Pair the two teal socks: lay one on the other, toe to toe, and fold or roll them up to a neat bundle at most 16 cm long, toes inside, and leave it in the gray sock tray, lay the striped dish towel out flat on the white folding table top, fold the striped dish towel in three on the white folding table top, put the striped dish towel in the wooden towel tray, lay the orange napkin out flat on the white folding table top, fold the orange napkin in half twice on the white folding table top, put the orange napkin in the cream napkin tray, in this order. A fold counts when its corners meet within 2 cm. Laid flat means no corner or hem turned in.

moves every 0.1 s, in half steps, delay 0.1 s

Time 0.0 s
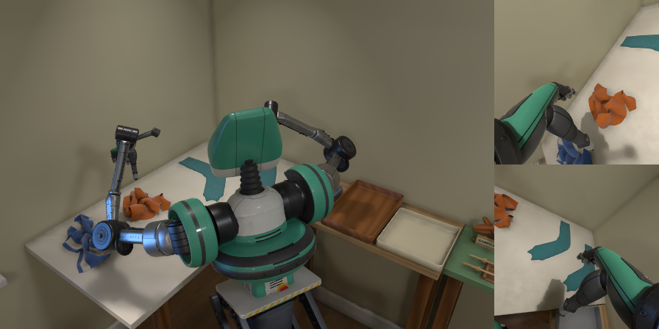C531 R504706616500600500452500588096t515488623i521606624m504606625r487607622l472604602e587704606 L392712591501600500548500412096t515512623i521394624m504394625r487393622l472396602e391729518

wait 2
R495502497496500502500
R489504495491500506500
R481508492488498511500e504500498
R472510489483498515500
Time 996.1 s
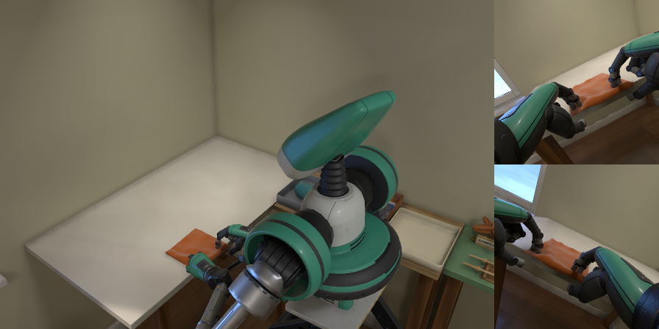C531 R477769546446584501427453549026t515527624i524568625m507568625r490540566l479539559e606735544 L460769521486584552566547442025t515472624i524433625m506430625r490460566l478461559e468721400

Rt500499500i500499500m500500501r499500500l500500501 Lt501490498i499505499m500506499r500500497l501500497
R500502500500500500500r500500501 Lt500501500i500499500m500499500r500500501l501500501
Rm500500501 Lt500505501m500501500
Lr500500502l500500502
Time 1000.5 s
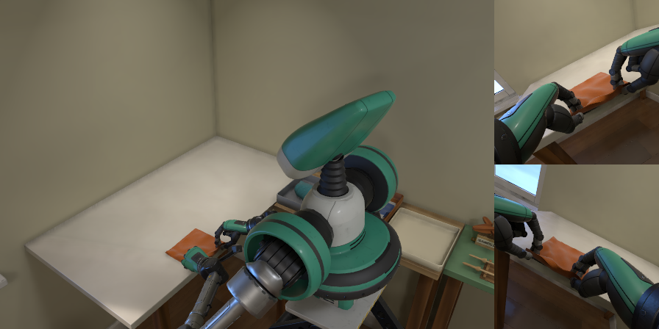C531 R475766547455589496421463549000t515541622i524557624m506556624r490543556l478541551e601732552 L457766524493589546567538436001t516459622i523444624m507442625r490457556l478458551e463717403

R494448506498498499500 L495450504498500499500
R494446506 L493446507e478474505
R493444507 L492444509499500497500i499506498
R493444507499500497500 L490444508m499506497
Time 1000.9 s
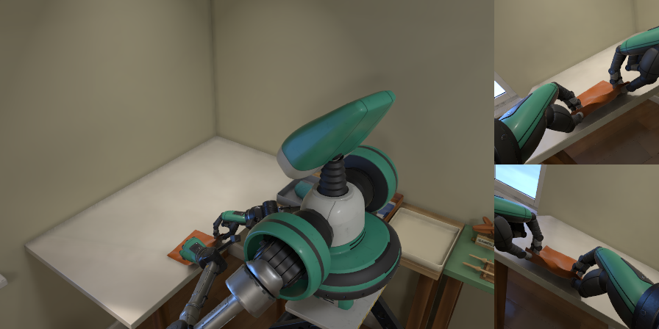C531 R474756549455589495421463549000t515541622i524557624m506556624r490543556l478541551e599729558 L456756525494589545567537436000t516458623i523443625m507443625r490457556l478458551e460713404

R490446508 L491446506498500499500
R488446507499498497500 L491446506498502499500
R488446507 L490446508497502498500
R490444508497500498500 L490444508
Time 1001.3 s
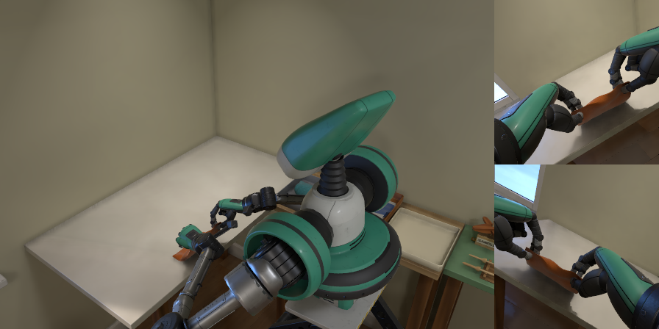C531 R472744550457590494420465549000t515541622i524557624m506556624r490543556l478541551e594727562 L454745526495590544567535435000t516458623i523443625m506443625r490457556l478458551e456709405

R491444506498500496500 L490444508497500498500
R494446506499498497500 L491444506e482474512
R494446506499498497500 L494444506498502499500
R494444506 L495444504497502498500
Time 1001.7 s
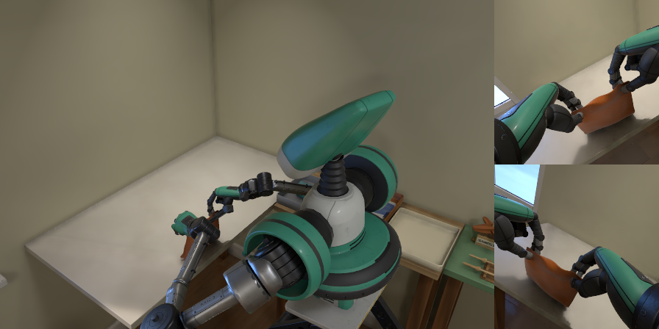C531 R470732552459591493419467549000t515541622i524557624m506556624r490543556l478541551e589724565 L452733528497591542568533434000t516458623i523443625m506443625r490457556l478458551e453704408

R495444504498500496500 L495446504
R495450504e472482518 L496450502498500496500
R496456502499498497500 L496454502
R499464502 L497464501498500499500
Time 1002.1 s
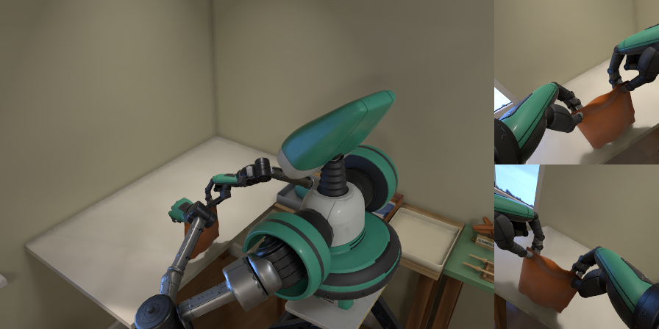C531 R469720553461592492418470549000t515541622i524557624m506556624r490543556l478541551e581720569 L451720529499592540568530433000t516458623i523443625m506443625r490457556l478458551e450699411

R500472500498500499500 L498474499
R500486500 L500486500
hold
hold
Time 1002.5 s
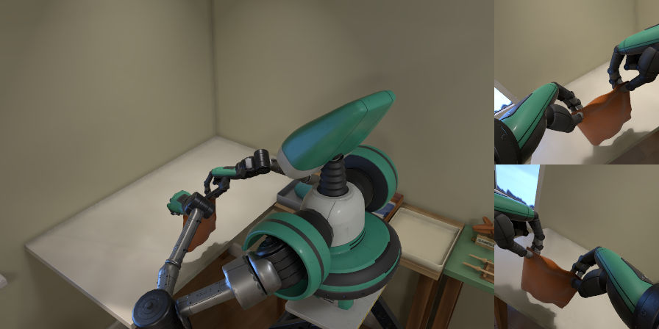C531 R469715553462592491418471549000t515541622i524557624m506556624r490543556l478541551e579719570 L451715529499592540568530433000t516458623i523443625m506443625r490457556l478458551e449698412

hold
hold
hold
hold
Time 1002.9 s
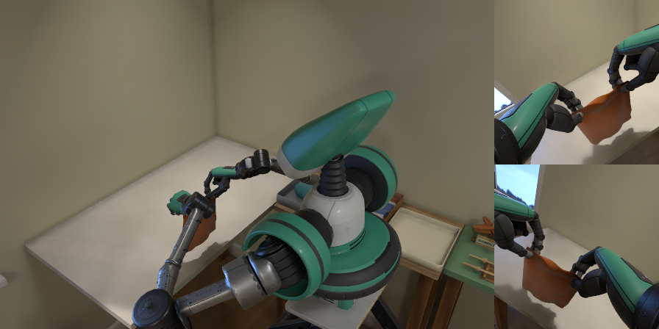C531 R469715553462592491418471549000t515541622i524557624m506556624r490543556l478541551e579719570 L451715529499592540568530433000t516458623i523443625m506443625r490457556l478458551e449698412

hold
hold
R500498500
hold
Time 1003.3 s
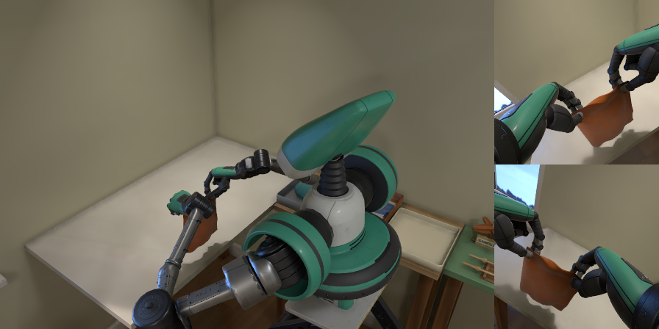C531 R469715553462592491418471549000t515541622i524557624m506556624r490543556l478541551e579719570 L451715529499592540568530433000t516458623i523443625m506443625r490457556l478458551e449698412

hold
hold
hold
hold
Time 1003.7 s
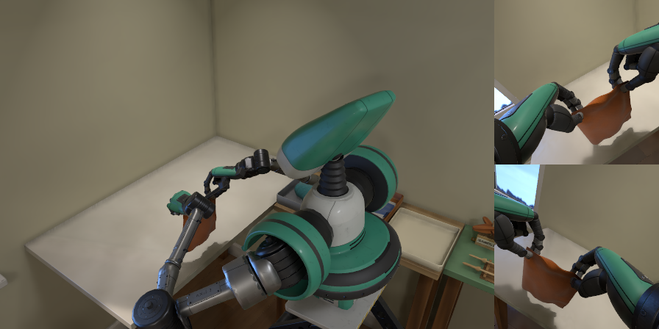C531 R469715553462592491418471549000t515541622i524557624m506556624r490543556l478541551e579719570 L451715529499592540568530433000t516458623i523443625m506443625r490457556l478458551e449698412

hold
hold
hold
hold
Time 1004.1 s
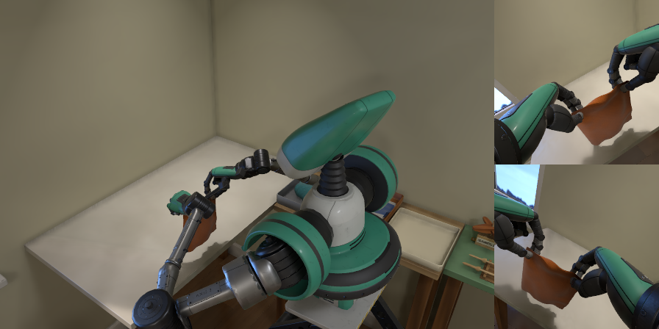C531 R469715553462592491418471549000t515541622i524557624m506556624r490543556l478541551e579719570 L451715529499592540568530433000t516458623i523443625m506443625r490457556l478458551e449698412

hold
hold
hold
hold
hold
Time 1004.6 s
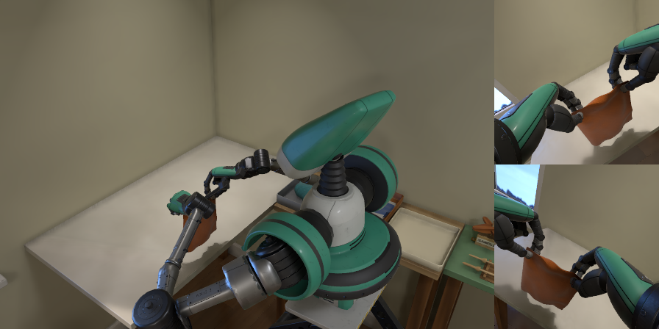C531 R469715553462592491418471549000t515541622i524557624m506556624r490543556l478541551e579719570 L451715529499592540568530433000t516458623i523443625m506443625r490457556l478458551e449698412

hold
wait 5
B500500497
B499499492
B499499486
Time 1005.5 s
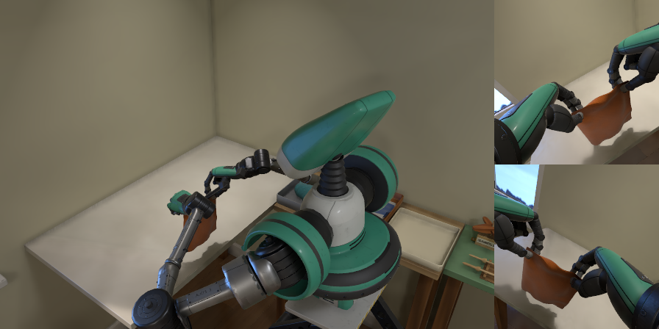C531 R469715553462592491418471549000t515541622i524557624m506556624r490543556l478541551e579719570 L451715529500592540567530432000t516458623i523443625m506443625r490457556l478458551e449698412

B499498479
B498497471
B498497465
B498497459
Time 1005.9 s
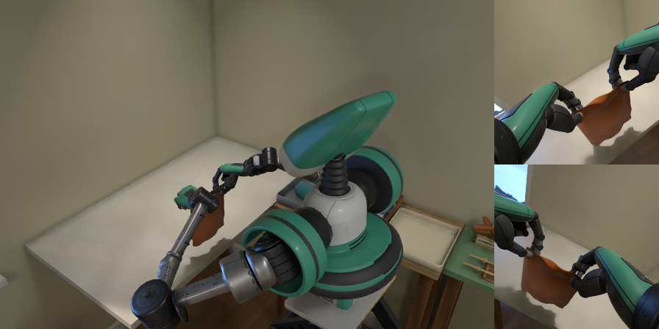C531 R477715560461592494422471555000t515541622i524557624m506556624r490543556l478541551e587719569 L458716537502592540562530428000t516458623i523443625m506443625r490457556l478458551e447698419

B497496453
B497495448
B497495443
B496494437
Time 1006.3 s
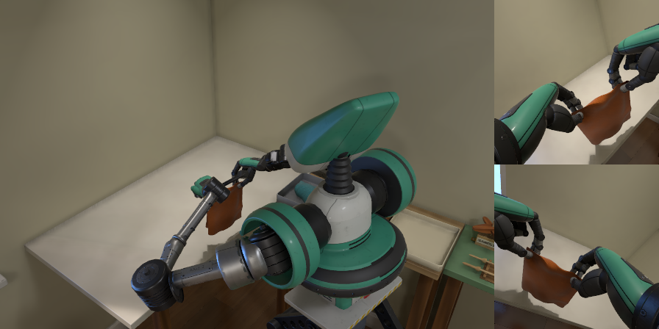C531 R494715571461592500431471566000t515541622i524557624m506556624r490543556l478541551e603719564 L471715552508592539551530419000t516458623i523443625m506443625r490457556l478458551e443698435

B496494432
B496494429
B495493426
B495493422
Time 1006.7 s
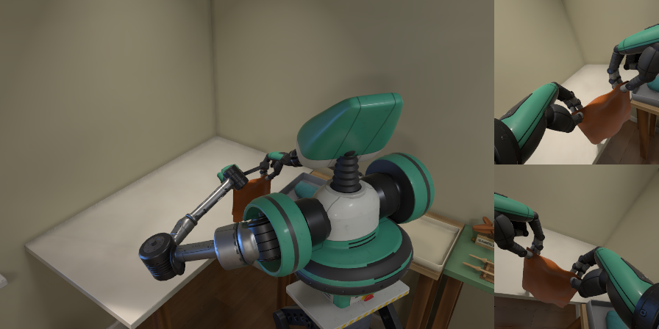C531 R520715583462592508446471579000t515541622i524557624m506556624r490543556l478541551e625719554 L494716569516592536533530410000t516458623i523443625m506443625r490457556l478458551e443698460

B495493419
B495493418
B495493417
B495493415
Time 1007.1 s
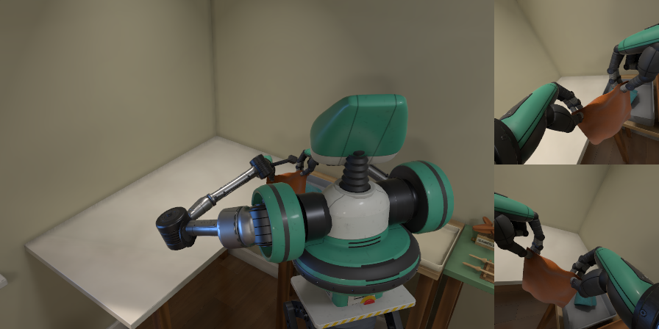C531 R554715589465592517467471590000t515541622i524557624m506556624r490543556l478541551e648719536 L525715582524592531511530405000t516458623i523443625m506443625r490457556l478458551e449698488

B494492415
B494492416
B495493416
B495493417
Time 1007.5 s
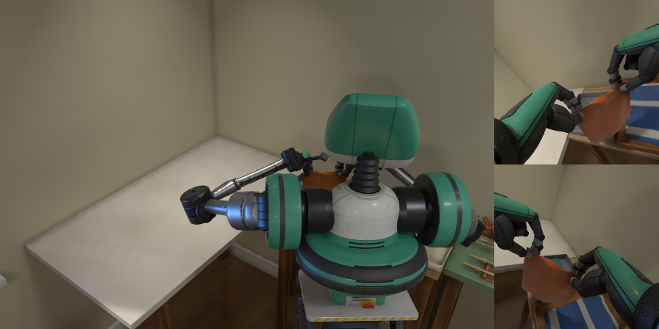C531 R590715587470592526491471595000t515541622i524557624m506556624r490543556l478541551e667719512 L560715587531592524486530405000t517458623i523443625m506443624r490457556l478458551e462698516

B495493419
B495493422
B496494425
B496494429
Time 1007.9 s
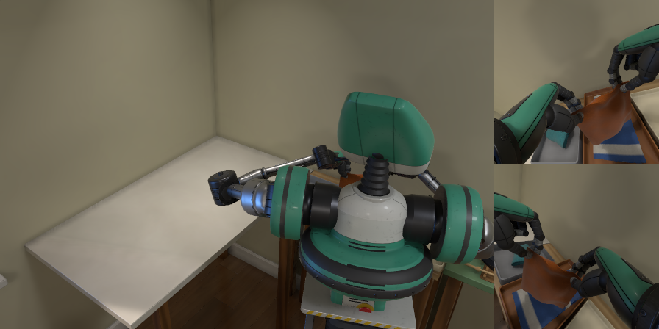C531 R621715576477592532514471595000t515541622i524557624m506556624r490543556l478541551e678719484 L593716583536592516464530412000t517458623i523443625m506443624r490457556l478458551e481698538

B496494432
B496494437
B496495442
B497495447
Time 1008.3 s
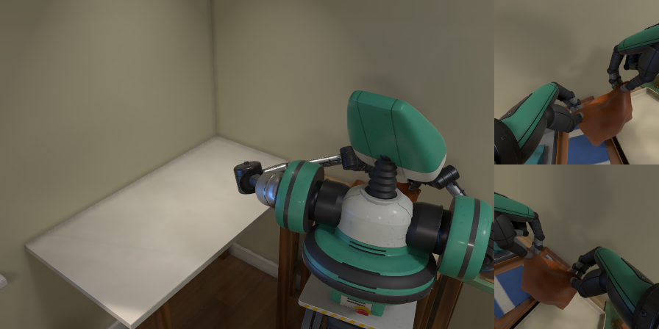C531 R648715560485592536534471589000t515541622i524557624m506556624r490543556l478541551e683719455 L621715574539592507445530422000t517458623i523443625m506443624r490457556l478458551e505698556

B497496452
Lt500490496 B498496458
B498497464
B498497471
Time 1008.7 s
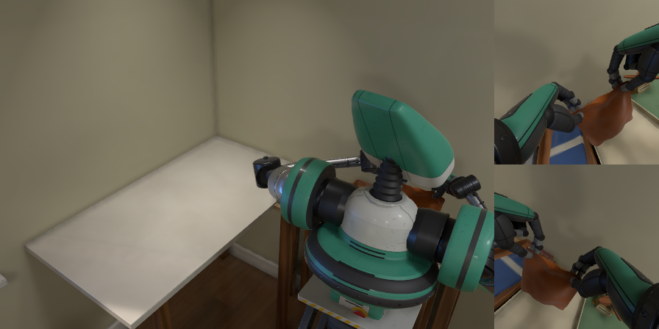C531 R660715549489592538544470585000t515541622i524557624m506556624r490543556l478541551e683719442 L635715566540592503436530429000t517458623i523443625m506443624r490457556l478458551e517698561

B498498477
B499499484
B500499491
hold
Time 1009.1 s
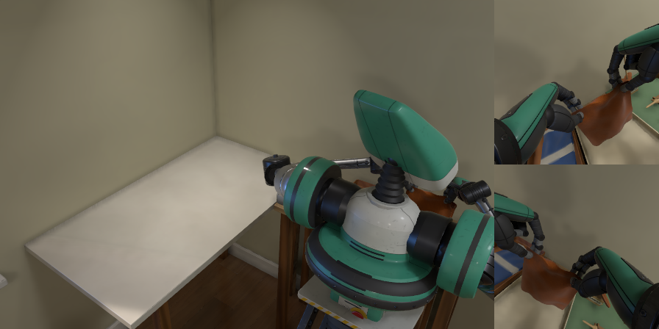C531 R666715543492592538550470582000t515541622i524557624m506556624r490543556l478541551e682719433 L642715561540592500432530433000t517458623i523443625m506443624r490457556l478458551e525698564

hold
hold
hold
hold
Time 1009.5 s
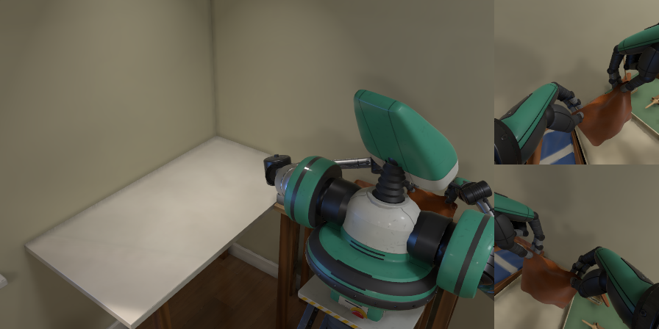C531 R666715543492592538550471582000t515541622i524557624m506556624r490543556l478541551e682719433 L643715561540592500432530433000t517458623i523443625m506443624r490457556l478458551e525698565

hold
hold
hold
hold
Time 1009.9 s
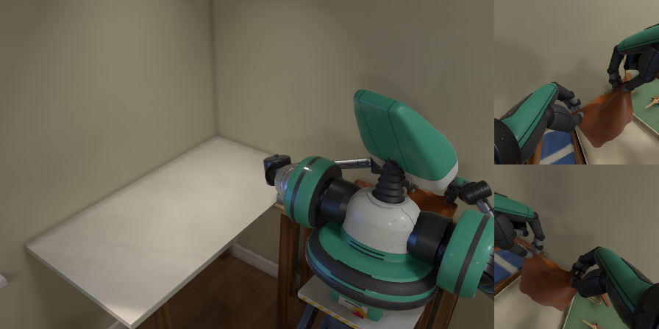C531 R666715543492592538550471582000t515541622i524557624m506556624r490543556l478541551e682719433 L643715561540592500432530433000t517458623i523443625m506443624r490457556l478458551e525698565

hold
hold
hold
hold
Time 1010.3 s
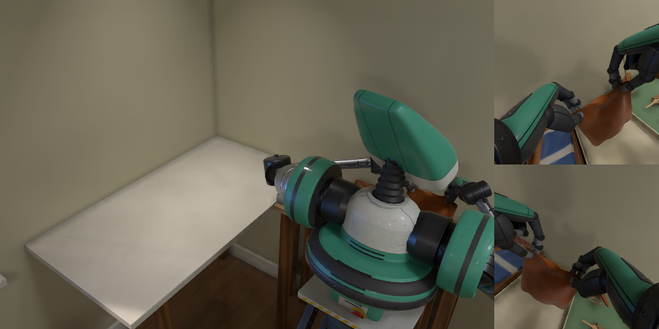C531 R666715543492592538550471582000t515541622i524557624m506556624r490543556l478541551e682719433 L642715561540592500432530433000t517458623i523443625m506443624r490457556l478458551e525698565

hold
hold
hold
hold
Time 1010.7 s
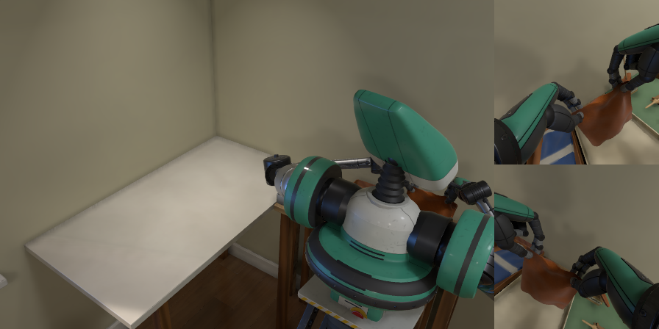C531 R666715543492592538550471582000t515541622i524557624m506556624r490543556l478541551e682719433 L642715561540592500432530433000t517458623i523443625m506443624r490457556l478458551e525698565

hold
hold
hold
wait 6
R506500509 L506500509
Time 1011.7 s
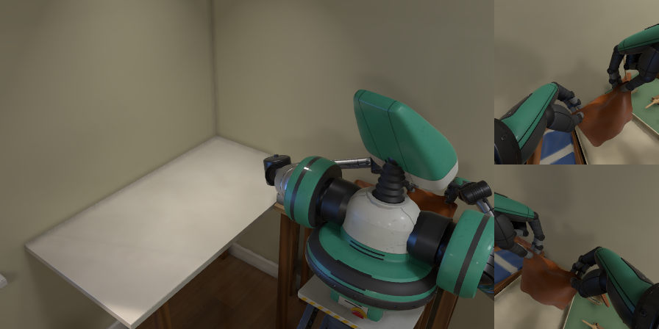C531 R666715543492592538550471582000t515541622i524557624m506556624r490543556l478541551e682719433 L642715561540592500432530433000t517458623i523443625m506443624r490457556l478458551e525698565

R513500520 L513500520
R522500533503500499500 L523500531501500498500
R527500539 L528500537502498497500
R530502541504500498500 L529500540
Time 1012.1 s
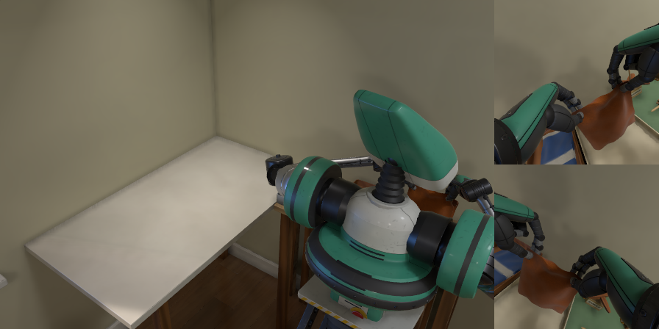C531 R670715548492592539550470581000t515541622i524557624m506556624r490543556l478541551e682719436 L646716566540592501432530433000t517458623i523443625m506443624r490457556l478458551e527698565

R529502540 L526500541504498498500
R528502542 L527502539
R528504542504500498500 L527504539
R528506542 L528504542502500497500
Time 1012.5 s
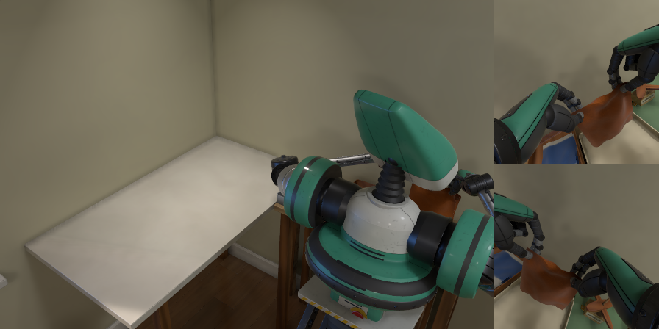C531 R676716558493591540549468581000t515541622i524556624m506556624r490543556l478541551e682718442 L652716575541591503433532433000t517458623i523443625m506443624r490457556l478458551e532699565

R529508540504500498500 L529506543502498497500e521498501
R528510542 L529510543502498497500
R529512543504502498500 L528512542502498497500
R527516539 L524516540502498497500
